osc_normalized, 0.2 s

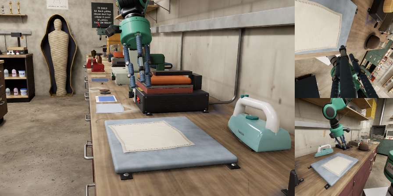R 619 -129 209, -36 -38 -85, 28 -91 29, 39. Camera -65 -584 336, 83 52 -21, 54 -84 1

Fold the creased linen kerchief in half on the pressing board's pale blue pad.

[0.103, 0.233, -0.119, -0.054, 0.076, 0.034, 0.38]
